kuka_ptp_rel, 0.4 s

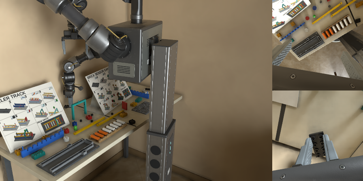R joints 70 3 -107 45 -63 -2 112, 591 -126 59, 0 0 -100, -38 92 0, 25. L joints 133 18 -99 127 -67 35 -37, 371 99 511, 0 0 -100, -87 -49 0, 110. Torso joints 904. Base. Camera -476 1355 855, 34 -87 -36, -93 -37 2

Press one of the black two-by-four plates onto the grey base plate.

R: PTP_REL {A1 6.30, A2 3.61, A3 6.11, A4 15.29, A5 -9.18, A6 -3.28, A7 9.76}
R: GRIP(0.0)
L: PTP_REL {A1 0.02, A2 -0.19, A3 -0.02, A4 -0.24, A5 -0.04, A6 0.08, A7 -0.08}
